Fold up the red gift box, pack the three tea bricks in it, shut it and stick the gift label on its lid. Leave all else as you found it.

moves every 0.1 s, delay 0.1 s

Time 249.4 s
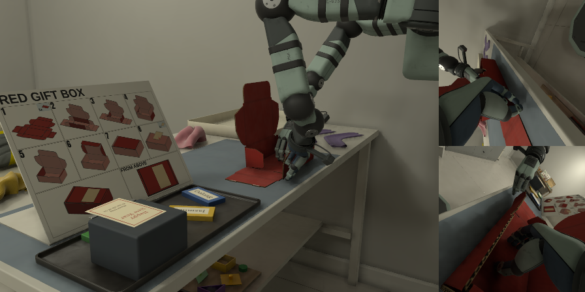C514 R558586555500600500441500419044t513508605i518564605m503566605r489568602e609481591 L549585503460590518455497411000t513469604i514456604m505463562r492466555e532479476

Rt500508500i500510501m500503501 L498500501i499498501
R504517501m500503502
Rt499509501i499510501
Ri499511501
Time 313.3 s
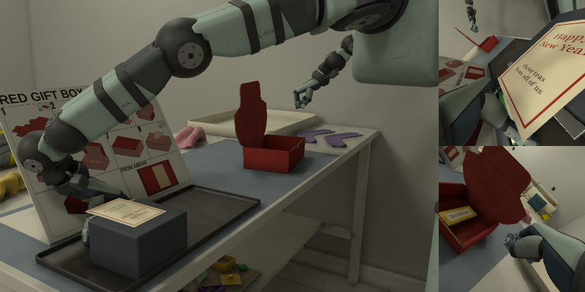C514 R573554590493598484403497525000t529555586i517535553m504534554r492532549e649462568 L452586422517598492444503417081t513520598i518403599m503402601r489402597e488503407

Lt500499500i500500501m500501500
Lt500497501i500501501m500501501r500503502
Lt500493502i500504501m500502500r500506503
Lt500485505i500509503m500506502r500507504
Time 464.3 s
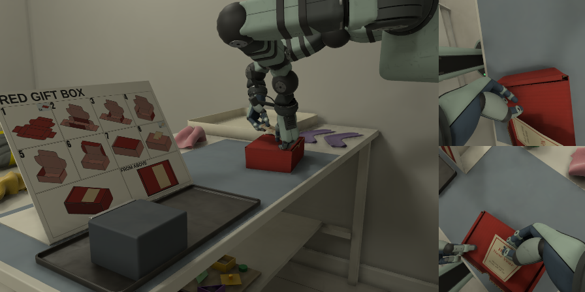C514 R539562563551552431441579515000t514535603i519546605m505544604r492536549e590489560 L546569538490561579466424555003t512471604i513450605m505463563r492466556e512490469

R500511500503500509500
R500509500503500509500
R501507500503500507500
R501502500
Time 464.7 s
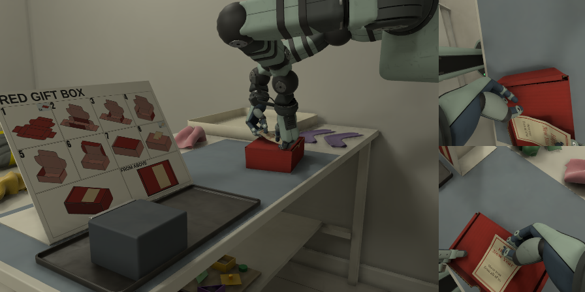C514 R538567563545560434432571518000t514535603i519546605m505544604r492536549e593487565 L546569538490561579466424555003t512471604i513450605m505463563r492466556e512490469

hold
hold
L502503497i497473501
L502498496
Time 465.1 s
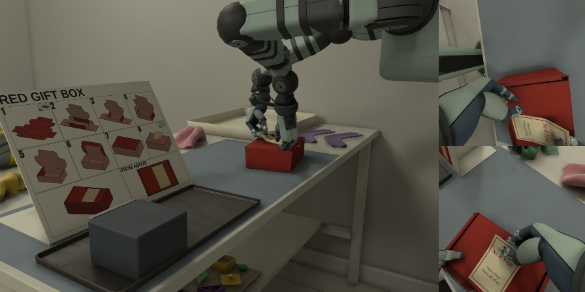C514 R538568563543562435430568519000t514535603i519546605m505544605r492536549e594486567 L546569538490561579466424555003t512471604i513450605m505463563r492466556e512490469

L502494496
L504492499
Rt499504499i500498499m500497499r500500499 L511492512i498483500
L518493527499500500500i498489499
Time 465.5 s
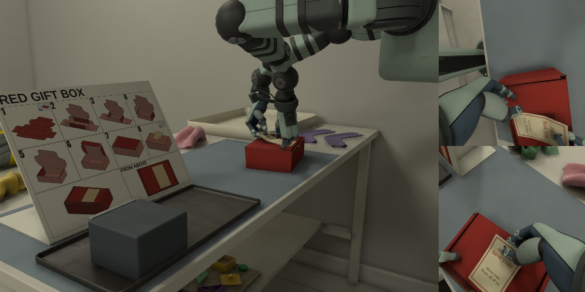C514 R538568563543562435430569519000t514535603i519546605m505544604r492536549e594486567 L546566538490561578466424555009t512471604i511436607m505463563r492466556e511488469

R502500500 L521497537i499497500e519504538
L521500538i499499500
L515505526i502517499
L508509515
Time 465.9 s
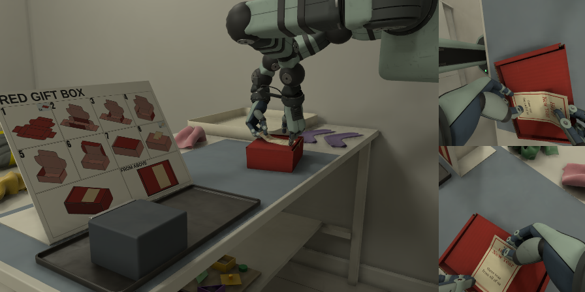C514 R538568564543562435430568519000t513534604i519545605m505544605r492536548e594486567 L554565551490562578465425556013t512472604i510428607m505463562r492466556e518488482

L502514507i502518498
L500513503i502512498
L500504500i501508498
L499495500i500502500
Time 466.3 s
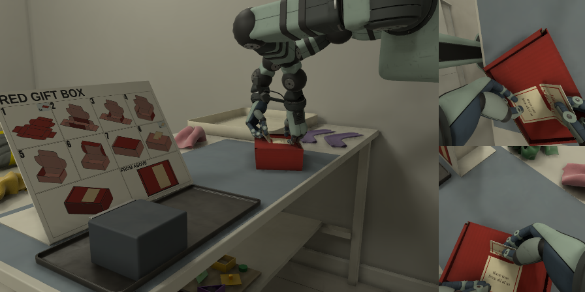C514 R538568563543562435430568519000t512534604i519544604m505545605r492536548e594486567 L555569555490562578465425556002t512472604i513451605m505463562r492466556e521491486

L495489502
L491489503i499498501
Rt502505499i500499500 L486493504i499497500
L483498504
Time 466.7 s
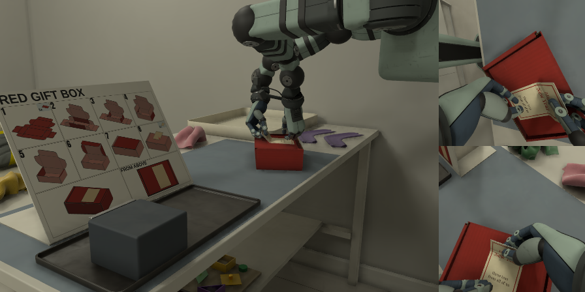C514 R538568563543562435430568519000t512534604i519545604m505544605r492536548e594486567 L553567556490562578465425556001t512471604i513452605m505463562r492466556e520489486

L488504503i500498500
L495509502
L500510500
L500509499
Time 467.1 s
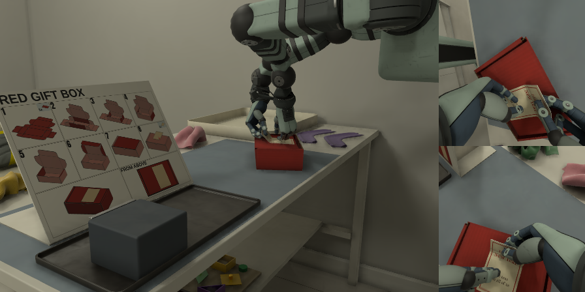C514 R538568563543562435430568519000t513535604i520545605m505544605r492536548e594486567 L548568558490562578465425556002t512471604i513450605m505463563r492466556e520489485

L500505499
Li499496502
L500497500i499494502
L499491497i498493502
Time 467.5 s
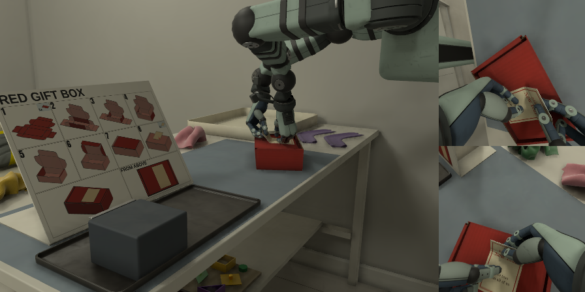C514 R538568563543562435429568519000t513534604i519544604m505545605r492536548e594486567 L548570558490562578465424556000t512471604i514455604m505463563r492466556e520490485

L497487484i499493502
L495485470i500499500
L493490461
L493496461i500502499
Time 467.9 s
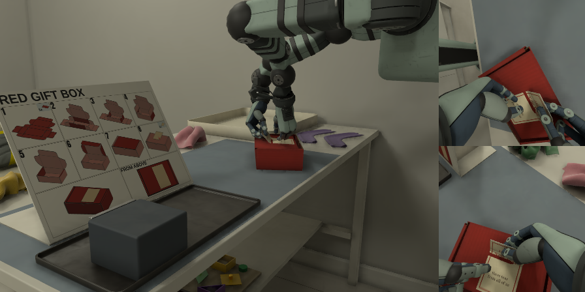C514 R538568563543562435430568519000t513534604i519544604m505544605r492536548e594486567 L547565552490562578466424556004t512471604i513448606m505463563r492466556e516487480

L495505472
L498511485
L500514494
L501513497
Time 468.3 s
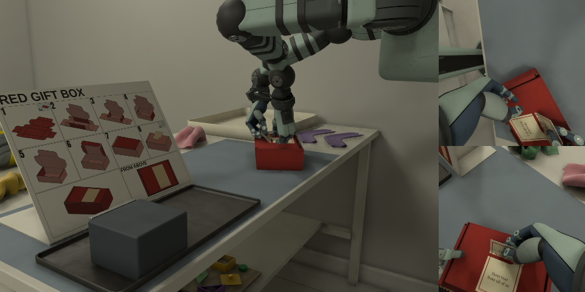C514 R538568563543562435430568519000t513534604i520544604m505544605r492536548e594486567 L544566540490562578465424555003t512471604i513450605m505463563r492466556e512487470

L502508499
hold
Rt502505498i500498500m499495498 Li499494502
Li499493502
